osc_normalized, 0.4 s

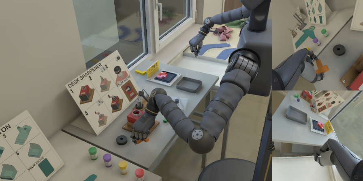R 428 -451 924, 0 0 -100, 62 78 0, 0, tips 13 42 124, 17 50 125, 7 45 63, -10 43 56, -22 42 51. L 447 412 913, 1 2 -100, -42 -91 -2, 31, tips 15 -15 124, 15 -78 125, 6 -44 68, -10 -40 60, -21 -40 55. Base. Camera -20 1270 1832, 40 -73 -55, -90 -43 -8

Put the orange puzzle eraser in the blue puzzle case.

[0.000, 0.000, 0.000, 0.000, 0.000, 0.000, 1.00, 0.000, 0.000, 0.000, 0.000, 0.000, 0.000, 0.000, 0.000, 0.000, 0.000, 0.000, 0.000, 0.000, 0.000, 0.000, -0.017, -0.500, 0.297, -0.006, 0.015, -0.601, 0.67, 0.000, 0.000, 0.000, 0.000, 0.000, 0.000, 0.000, 0.000, -0.025, 0.000, -0.006, -0.011, -0.004, -0.003, -0.014, 0.000, 0.000, 0.000]
